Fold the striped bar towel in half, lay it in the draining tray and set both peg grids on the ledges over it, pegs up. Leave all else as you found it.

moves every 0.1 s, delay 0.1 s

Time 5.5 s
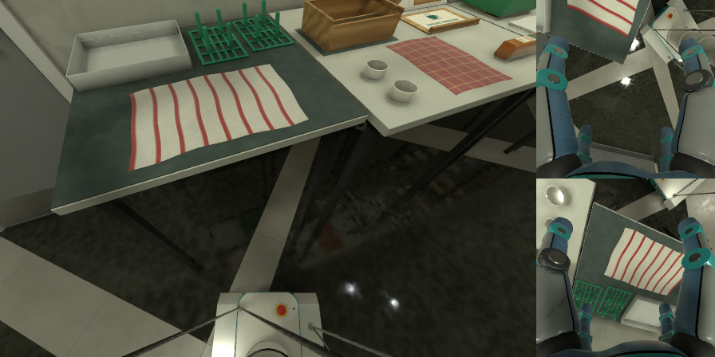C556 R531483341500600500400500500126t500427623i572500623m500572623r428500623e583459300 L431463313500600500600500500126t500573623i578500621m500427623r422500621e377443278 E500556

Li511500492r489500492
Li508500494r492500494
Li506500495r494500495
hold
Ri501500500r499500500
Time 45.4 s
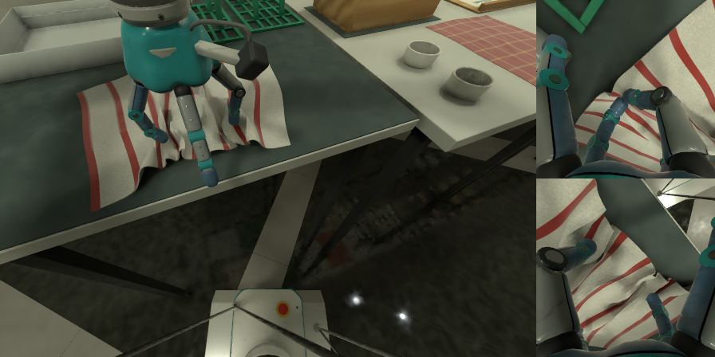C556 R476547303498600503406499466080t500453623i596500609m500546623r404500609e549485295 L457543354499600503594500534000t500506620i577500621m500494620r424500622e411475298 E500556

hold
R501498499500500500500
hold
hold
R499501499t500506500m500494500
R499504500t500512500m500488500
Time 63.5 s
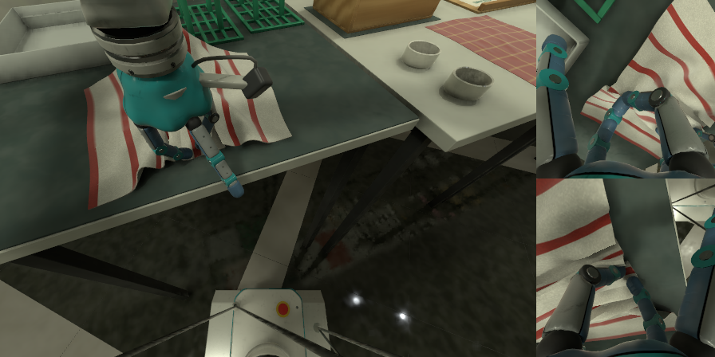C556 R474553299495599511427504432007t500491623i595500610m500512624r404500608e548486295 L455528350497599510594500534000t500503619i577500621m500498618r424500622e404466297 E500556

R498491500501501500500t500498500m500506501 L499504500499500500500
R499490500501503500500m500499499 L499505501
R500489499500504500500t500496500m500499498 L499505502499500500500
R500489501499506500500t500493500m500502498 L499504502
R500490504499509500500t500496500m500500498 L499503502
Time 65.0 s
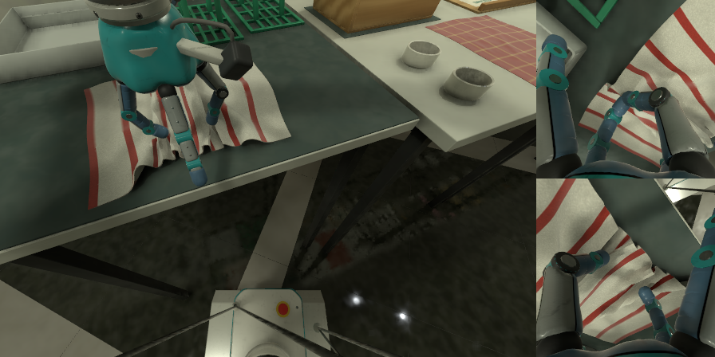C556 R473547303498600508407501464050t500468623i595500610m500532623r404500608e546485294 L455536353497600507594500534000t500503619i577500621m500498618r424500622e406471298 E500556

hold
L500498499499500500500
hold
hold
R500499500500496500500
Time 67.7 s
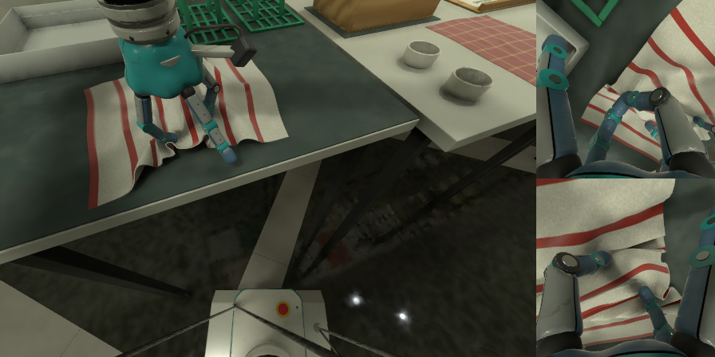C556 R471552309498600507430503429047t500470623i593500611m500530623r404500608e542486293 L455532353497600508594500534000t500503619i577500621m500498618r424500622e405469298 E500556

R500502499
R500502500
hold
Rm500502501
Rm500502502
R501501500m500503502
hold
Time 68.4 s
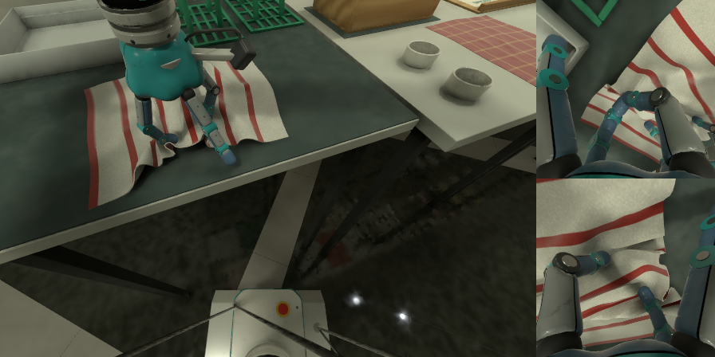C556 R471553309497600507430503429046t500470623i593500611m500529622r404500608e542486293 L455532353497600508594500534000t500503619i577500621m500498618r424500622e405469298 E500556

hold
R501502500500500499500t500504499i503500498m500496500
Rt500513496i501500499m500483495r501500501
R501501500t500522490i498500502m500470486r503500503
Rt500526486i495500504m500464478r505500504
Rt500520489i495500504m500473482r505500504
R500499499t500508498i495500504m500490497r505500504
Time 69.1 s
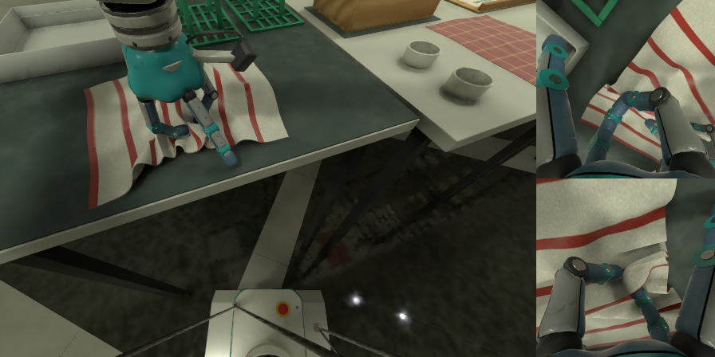C556 R471554309498600506430503429000t500490614i593500612m500504611r406500610e542486292 L455532353497600508594500534000t500503619i577500621m500498618r424500622e405469298 E500556

R500500500t500504501i495500504m500495501r505500504
R500502500t500502501i494500504m500498502r506500504
R500502499t500503501i496500503m500500503r506500504
R500502499t500503502m500501504r506500504
Rt500502502m500503504r506500503
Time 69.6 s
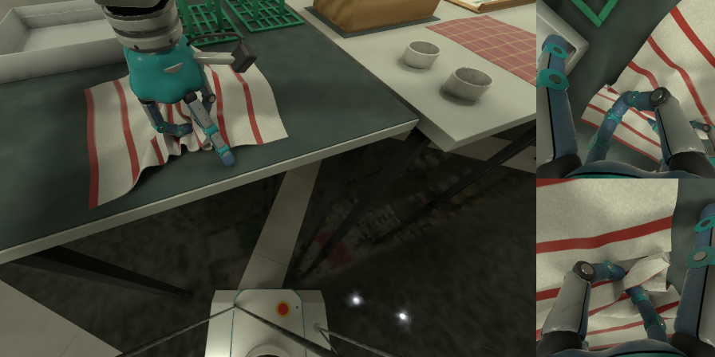C556 R471554310498600506430503429000t500490618i588500615m500504615r414500616e541487292 L455532353497600508594500534000t500503619i577500621m500498618r424500622e405469298 E500556

R499502498t500501502i498500501m500502503r506500503
R499502498t500499502m500502502r502500501
R499502498t500495503i503500498m500506503r494500497
R499501498t500489503i508500494m500512503r486500491
Rt500488503m500513503r487500491
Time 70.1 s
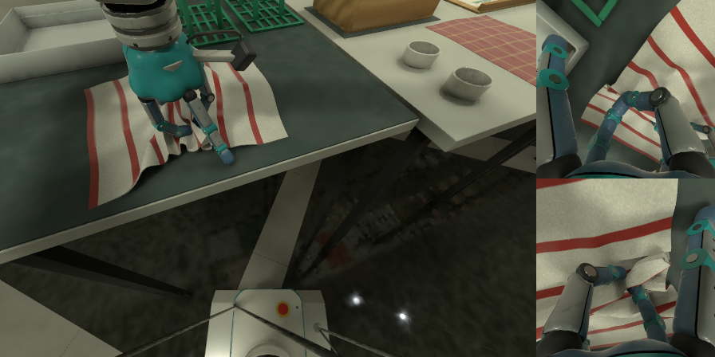C556 R471554310499600507430504429001t500492620i586500617m500507620r418500619e541486293 L455532353497600508594500534000t500503619i577500621m500498618r424500622e405469298 E500556

Rt500487504i504500497m500514504r490500492
Rt500487504i504500497m500514505
Rt500487504i503500497m500514505
Rt500487504i503500497m500515505
R501501500t500498502i503500497m500503502
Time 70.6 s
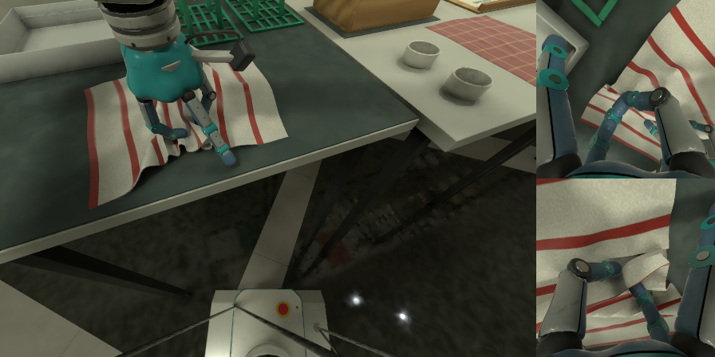C556 R470554309498600507430503428017t500484621i593500611m500514620r405500609e541486293 L455532353497600508594500534000t500503619i577500621m500498618r424500622e405469298 E500556

Rt500509497i502500499m500490496r502500502
Rt500519490i499500500m500477486r503500503
Rt500523486i497500503m500471479r505500504
Rt500518488i495500504m500477482r505500504
Rt500515490i495500504m500480485r505500504
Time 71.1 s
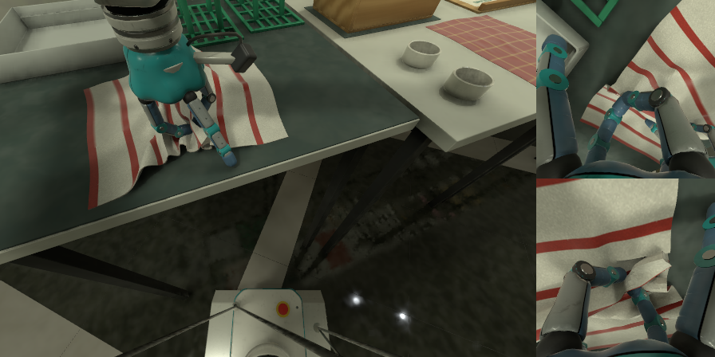C556 R471554310498600506430503429000t500492618i591500613m500505616r408500612e541487292 L455532353497600508594500534000t500503619i577500621m500498618r424500622e405469298 E500556

R500500499i494500504r505500504
Rt500514491m500482487r506500504
R500501499t500512493i495500503m500485491r506500504
Rt500509497i494500504m500490496r506500504
Rt500513493m500485491r506500503
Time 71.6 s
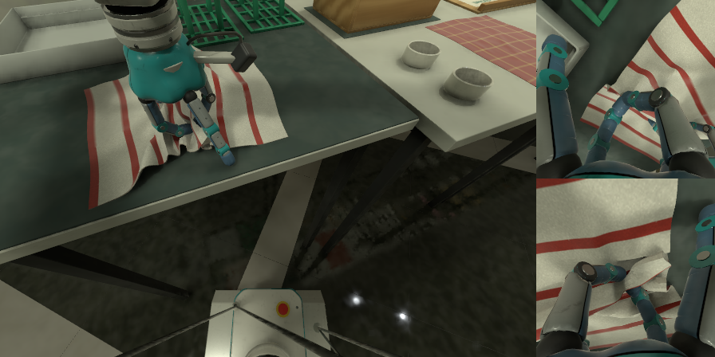C556 R471554310498600507430503429000t500491619i587500616m500504616r415500617e541487292 L454532353497600508594500534000t500503619i577500621m500498618r424500622e405469298 E500556

Rt500513493i494500503r506500503
Rt500520487i496500502m500476481
Rt500521485i496500502m500475479r505500502
R500502499i494500503m500474478
R500501499
Ri494500503
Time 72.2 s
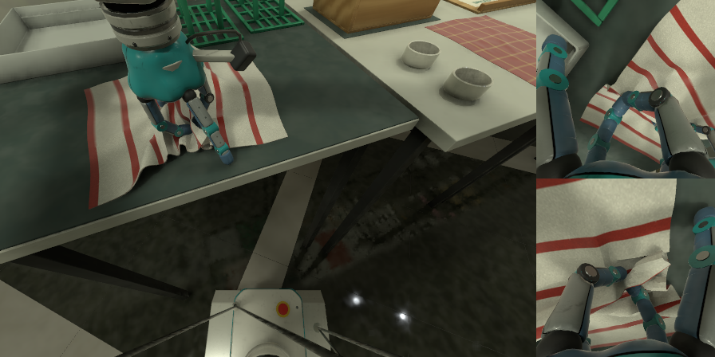C556 R471554310498600506430504428000t500493620i583500618m500505618r424500621e541486293 L455532353497600508594500534000t500503619i577500621m500498618r424500622e405469298 E500556

Rt500521484i494500503m500473477
hold
Ri494500503
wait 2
R500499499
R500497499500501501500 L500498500
R500493499
R501490498500501501500i495500503 L500497500
R501486498500502500500 L499496501
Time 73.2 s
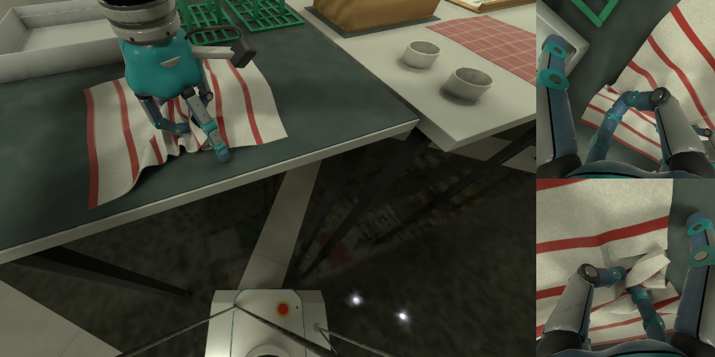C556 R471552309498600506430503429000t500492620i578500621m500505618r425500621e542486293 L455532353497600508594500534000t500503619i577500621m500498618r424500622e405469298 E500556

R501484498500502500500 L499496501
R501482499500502500500 L499496501
R501481499500502501500 L499495501
R502480498500502501500 L499494501
R502479497500502500500 L499494500
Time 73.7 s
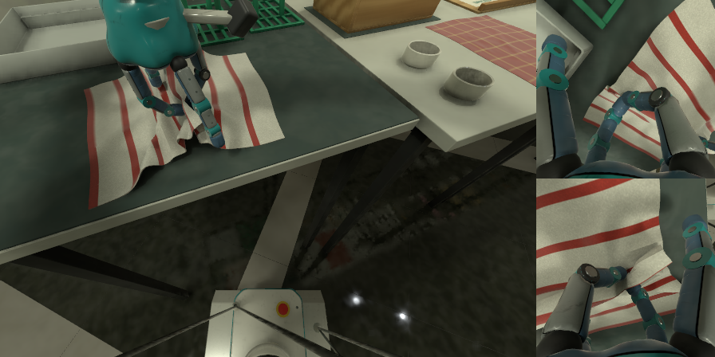C556 R471544309497600506427502432000t500492620i576500622m500505618r425500621e544482295 L454531354497600508594500534000t500503619i577500621m500498618r424500622e406468298 E500556

R500479498500502500500 L500493500
R500480498 L500493500
R501480498500502500500 L501492500
R501481498500502500500 L501490499
R500480498 L501488499501500501500
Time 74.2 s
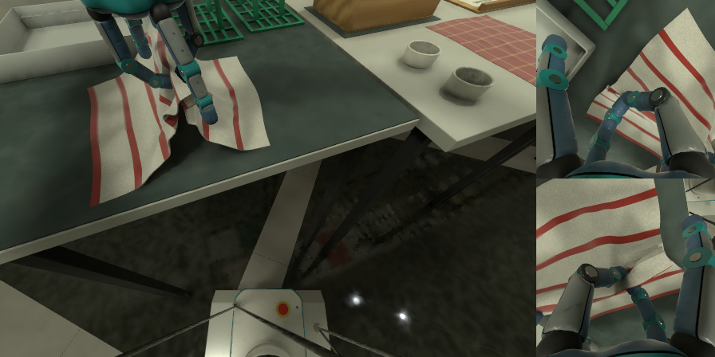C556 R472533308497600506425502434000t500492620i576500622m500505618r425500621e545478296 L454527354498600508594500534000t500503619i577500621m500498618r424500622e406467298 E500556

R500479498500501501500 L500486499
R500479498501502501500 L500484499
R500478498 L501482499
R499478497500501500500 L500480499
R499478498500502500500 L499478499
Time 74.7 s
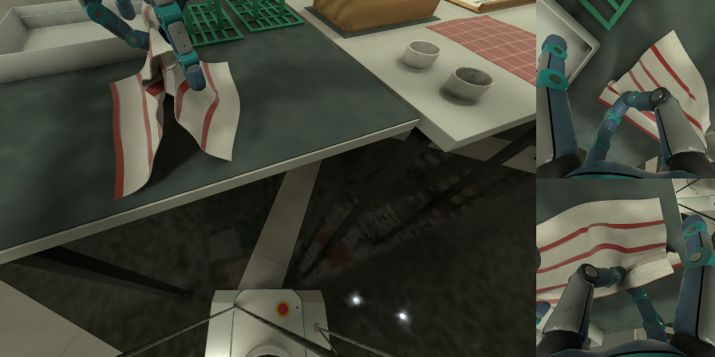C556 R472522307496600507423501436000t500492620i576500622m500505618r425500621e546472298 L454520354497600509594500534000t500503619i577500621m500498618r424500622e405463298 E500556

R500478499501502500500 L499477499
R501478499 L500476498
R501479499501501500500 L501475498501500500500
R501481499 L501476497
R501483498501501501500e502489501 L501480498
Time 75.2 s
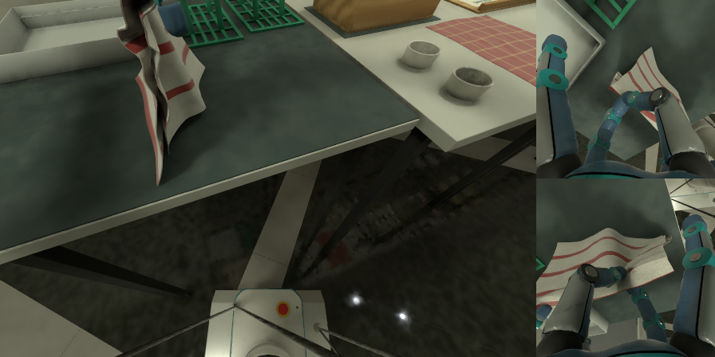C556 R472512307496600508421502438000t500492620i576500622m500505618r425500621e546467298 L454508354497600509594500534000t500503619i577500621m500498618r424500622e405457298 E500556

R502486498 L500483499
R502490499 L500487499
R501494499 L500491499
hold
R500497499 L500497499
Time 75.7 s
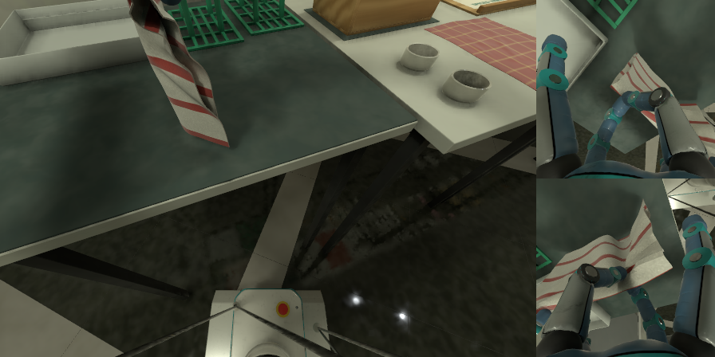C556 R473507307495600509421502439000t500492620i576500622m500505618r425500621e547464299 L454502354497600509594500534000t500503619i577500621m500498618r424500622e405454298 E500556

hold
hold
hold
hold
hold
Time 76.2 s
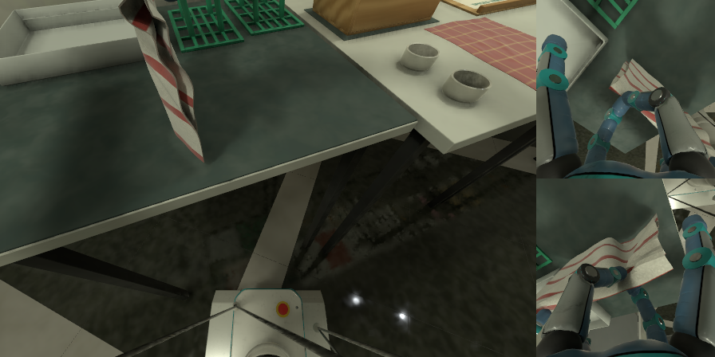C556 R473507307495600509421502439000t500492620i576500622m500505618r425500621e547464299 L454502354497600509594500534000t500503619i577500621m500498618r424500622e405453298 E500556

hold
hold
hold
hold
hold
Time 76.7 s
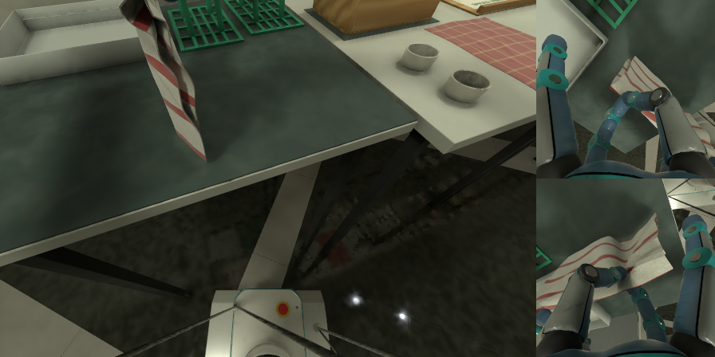C556 R473507307495600509421502439000t500492620i576500622m500505618r425500621e547464299 L454502354497600509594500534000t500503619i577500621m500498618r424500622e405453298 E500556

hold
hold
hold
hold
hold
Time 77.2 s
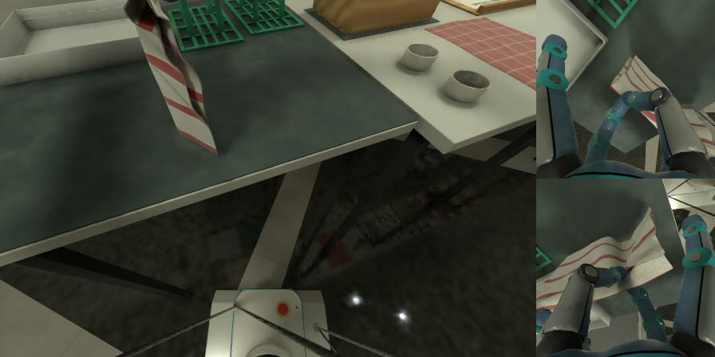C556 R473507307495600509421502439000t500492620i576500622m500505618r425500621e547464299 L454502354497600509594500534000t500503619i577500621m500498618r424500622e405453298 E500556

hold
hold
hold
hold
hold
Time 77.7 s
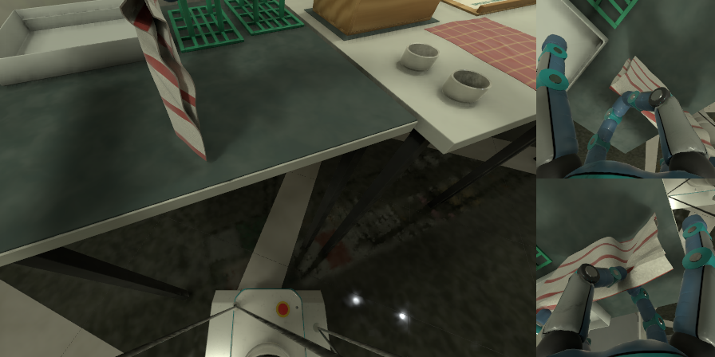C556 R473507307495600509421502439000t500492620i576500622m500505618r425500621e547464299 L454502354497600509594500534000t500503619i577500621m500498618r424500622e405453298 E500556

hold
hold
hold
hold
hold
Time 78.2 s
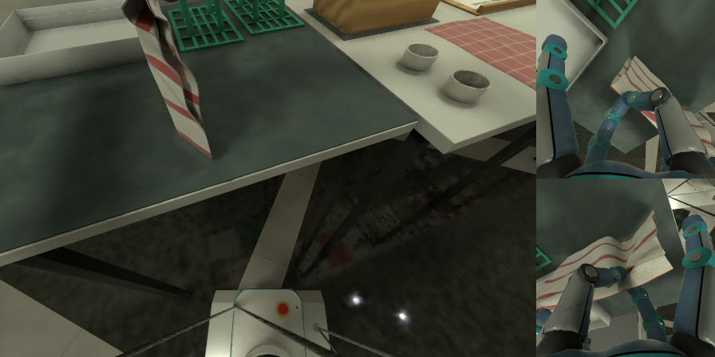C556 R473507307495600509421502439000t500492620i576500622m500505618r425500621e547464299 L454502354497600509594500534000t500503619i577500621m500498618r424500622e405453298 E500556

hold
hold
hold
hold
hold
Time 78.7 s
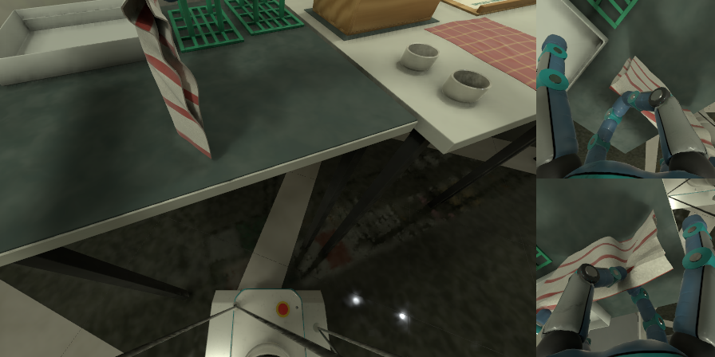C556 R473507307495600509421502439000t500492620i576500622m500505618r425500621e547464299 L454502354497600509594500534000t500503619i577500621m500498618r424500622e405453298 E500556

R501499499500500501500 L500498499501499500500
R503499499500498502500 L500498498501498499500
R505499499500497501500 L500498497501497498500
R507499500500496499500 L500498497500496498500
R508498500501495497500 L500497497500495498500
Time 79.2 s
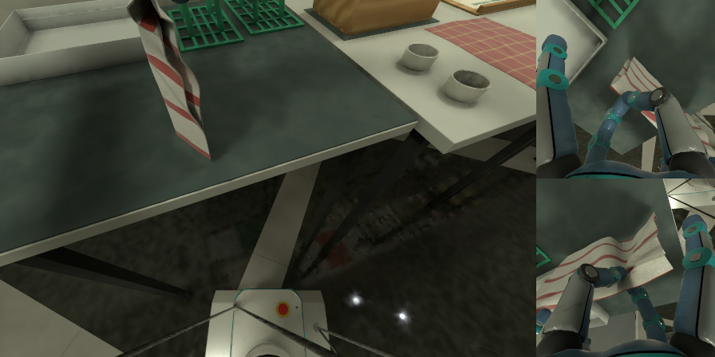C556 R474507307494599509423501436000t500492620i576500622m500505618r425500621e549464299 L454502353498599510593498538000t500503619i577500621m500498618r424500622e404453297 E500556

R510498500502494497500 L500497496501494497500
R512497500502493497500 L501498494502493497500
R514497501502492497500 L501498494502492497500
R514496502503491497500 L501498494501491496500
R514496503503491496500 L501498493501490495500
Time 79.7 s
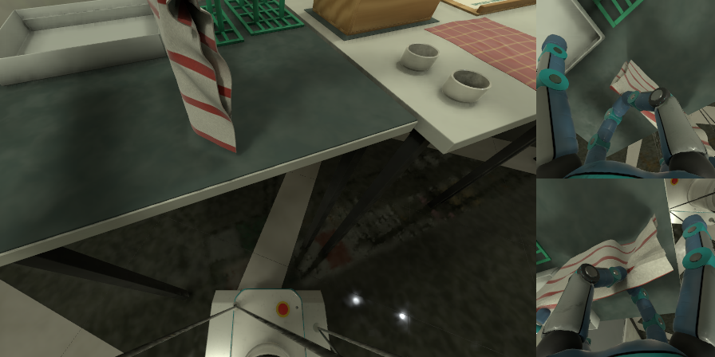C556 R480507308498599511432507427000t500492620i576500622m500505618r425500621e553463300 L455501351502599512587492549000t500503619i577500621m500498618r424500622e401454296 E500556

R514497502503491496500 L501498493502490496500
R515499501503491497500 L501497493502491496500
R516499501503491497500 L502497493502491496500
R515498502503491497500 L502498493502491496500
R513498502504491497500 L502498492503490496500
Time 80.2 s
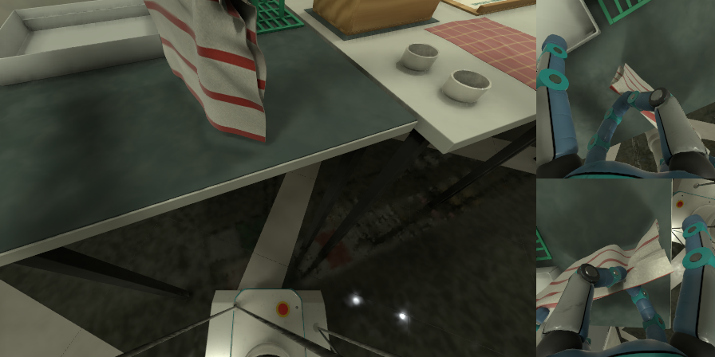C556 R488506310501599517446515417000t500492620i576500622m500505618r425500621e559461301 L456501348507598516576484563000t500503619i577500621m500498618r424500622e396454294 E500556

R513498502504491497500 L503497491503490496500
R514497503504491497500 L503496491503491497500
R514497503504491497500 L503497491503491497500
R513497503504491498500 L503498491503491496500
R513497503504491498500 L502498491503491496500
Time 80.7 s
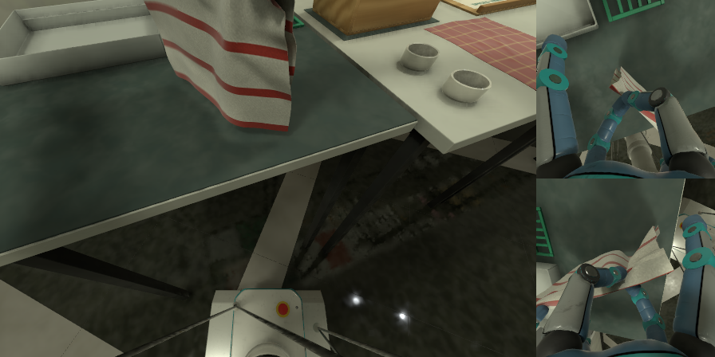C556 R496506312503597525462524411000t500492621i576500622m500505618r425500621e565460302 L457500344510597523562475575000t500503619i577500621m500498618r424500622e392455292 E500556

R514497504504491498500 L502497490503491497500
R513497505504491498500 L504497490503491497500
R512497505504491498500 L504497490503490497500
R512497505504491498500 L505497489504490497500t500482486
R512498504504491498500 L505497489504491498500m500526476
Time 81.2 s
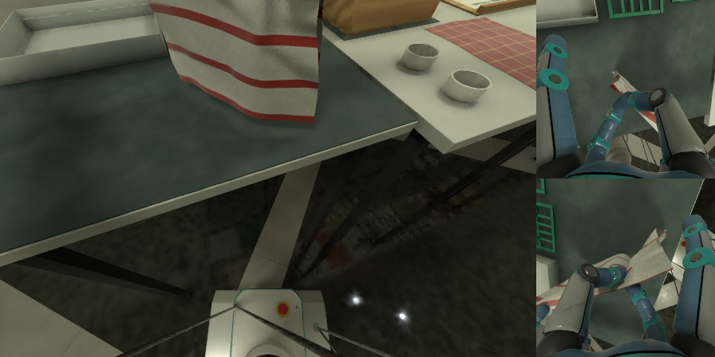C556 R503505316501594533480533407000t500492621i576500622m500505618r425500621e575458302 L459500339511594532544466583000t500502618i577500621m500498618r424500622e389455290 E500556

R512498503504491499500 L505497490504491498500
R511497504505491499500 L505497490504491498500
R510497504505491499500 L505497489503491498500m500527475
R510497504504491499500 L505497489503491498500
R510497504504492499500 L505497490504492498500
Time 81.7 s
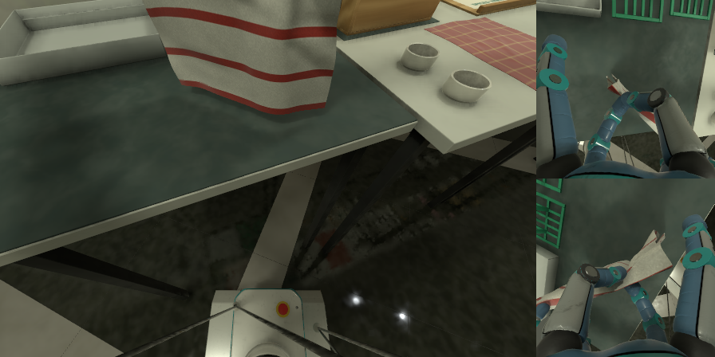C556 R509504318497592540495540408000t500492621i576500622m500504618r425500621e581457301 L462499334509592539530460587000t500502619i577500621m500498619r424500622e389455290 E500556

R509497504504493500500 L505497491504493499500
R507497503503494500500 L505497492503494499500t500482485
R507497503503495500500 L505498493502494499500
R505497501502496500500 L504498495502495499500
R504498501501497500500 L503498496502497500500
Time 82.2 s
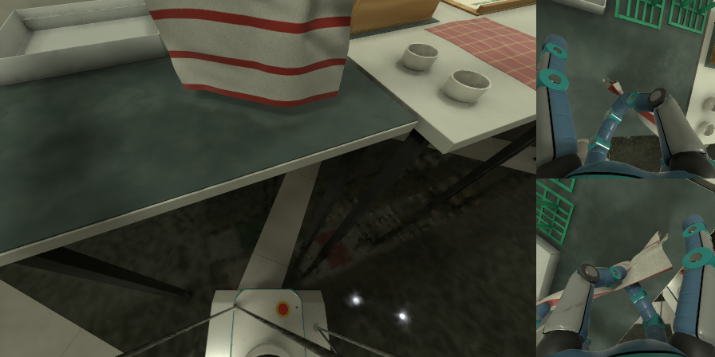C556 R513504321493589545506545411000t500492621i576500622m500504618r425500621e588457299 L464499331506589545518454587000t500502619i577500621m500498619r424500622e390455291 E500556

R502498501501498500500 L501498497501498500500
R501498500 L501498498
R501498499501499500500
hold
R500498499500500500500
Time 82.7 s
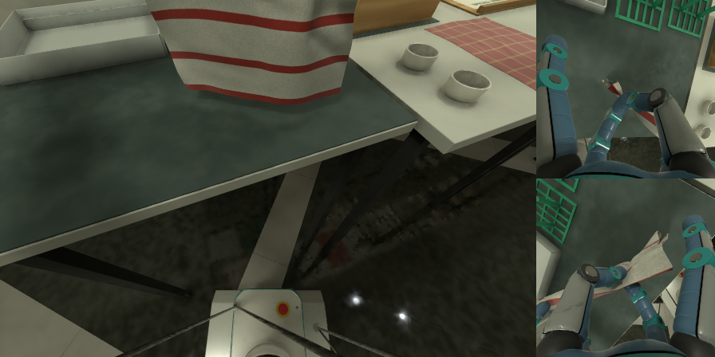C556 R514504321491588546509547412000t500492621i576500622m500504618r425500621e591457299 L465498330505588547515453587000t500502619i577500621m500498619r424500622e391455292 E500556

hold
B507500500
B520500500
L500499502 B534500500
B545500499
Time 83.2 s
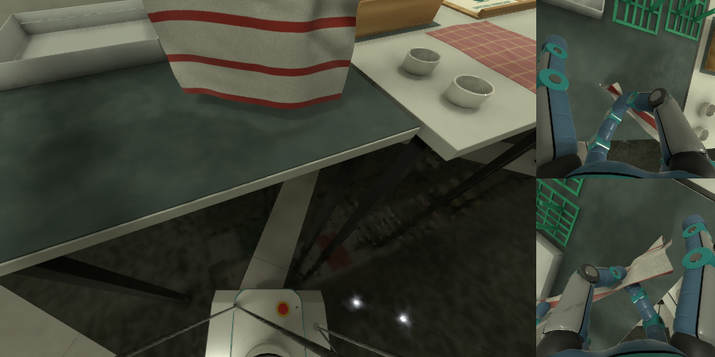C555 R514503321492588546509547412000t500492621i576500622m500504618r425500621e590457298 L465498330505588547516453587000t500502619i577500621m500498619r424500622e391455291 E500556

B552500499
B553500499
B547500499
B536500499
B522500499
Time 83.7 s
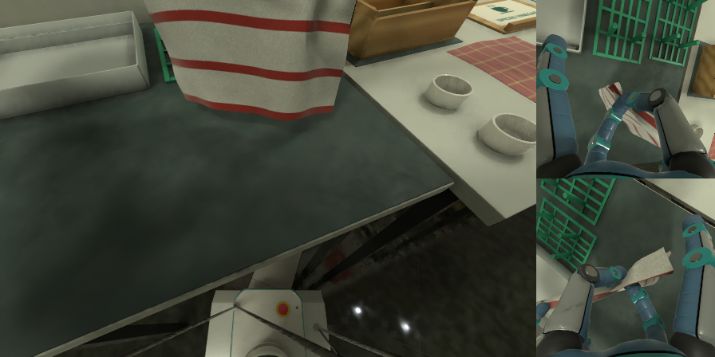C556 R514504321492589545509546412000t500492621i576500622m500504618r425500621e590456296 L465498330505588546516453587000t500502619i577500621m500498619r424500622e391454289 E500556

B508500503
B502500513
B500500528
L499500501 B500500543
R499500501 L498500501 B499501554
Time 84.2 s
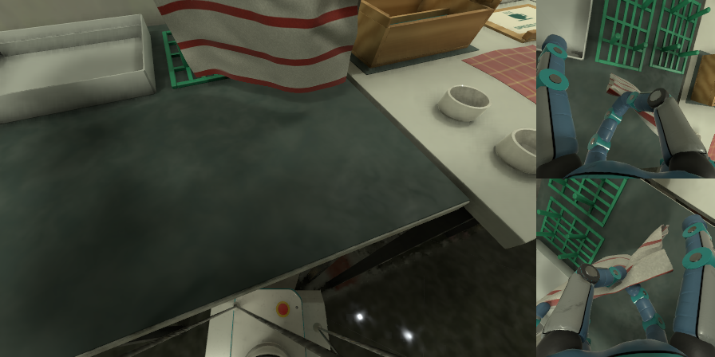C556 R514503321492589546509546412000t500492621i576500622m500504618r425500621e592457297 L465498330505588547516453587000t500502619i577500621m500498619r424500622e392454293 E500556

B499503563
R499498499 L499498498 B500505568
B500508571
L499499500500499500500 B500510571
B500512569
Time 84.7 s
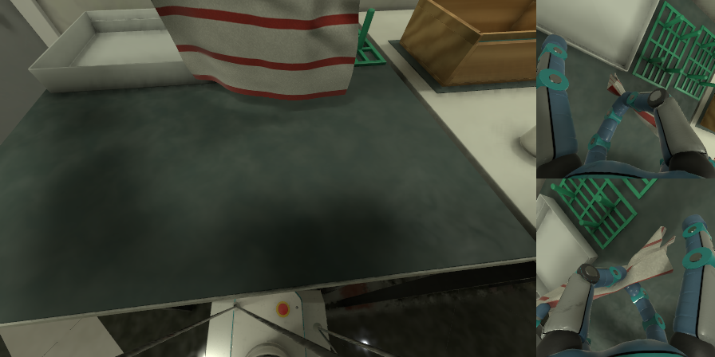C556 R513504321492589546509546412000t500492621i576500622m500504618r425500621e592457296 L464498330505588547515453587000t500502619i577500621m500498619r424500622e393455294 E500556

B500515561
B499518551
B498520541
L501498500 B499522532
L501498499 B499523523
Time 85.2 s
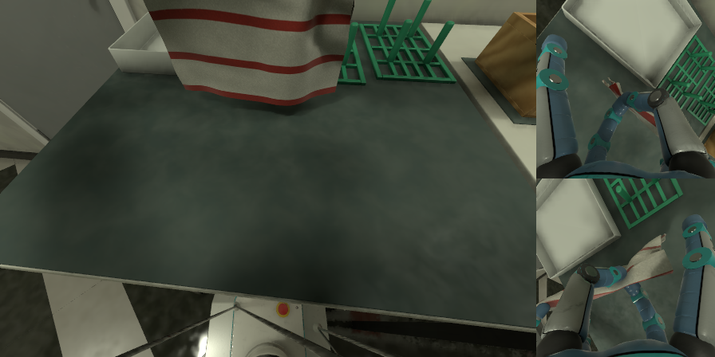C556 R513504321492589546509546412000t500492621i576500622m500504618r425500621e591457298 L464498330505588547515453587000t500502619i577500621m500498619r424500622e392454292 E500556

hold
hold
R501498498
L500498499
hold
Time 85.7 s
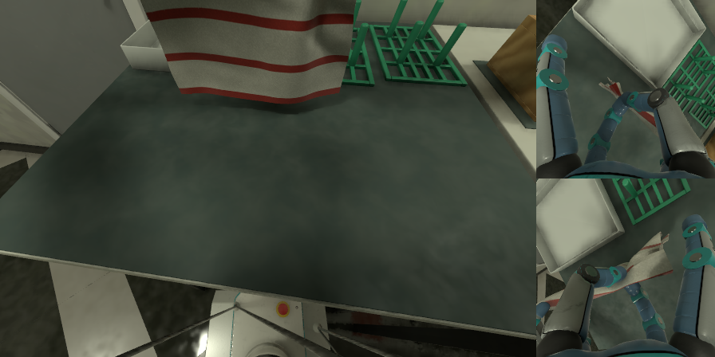C556 R513504321492589546509546412000t500492621i576500622m500504618r425500621e590457299 L465498330504588547515453587000t500502619i577500621m500498619r424500622e391454291 E500556

hold
L501498498500501500500
hold
hold
hold
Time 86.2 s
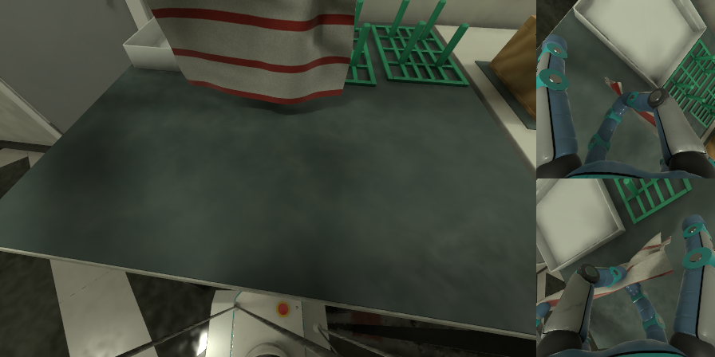C556 R513503321492589546509546412000t500492621i576500622m500504618r425500621e590457299 L465498330505588547516453587000t500502619i577500621m500498619r424500622e391454291 E500556

B500500500 E500499
E502484
E507456
R502499499 L502499500500501500500 E512422
R503500501500501500500 L504500502 E516397
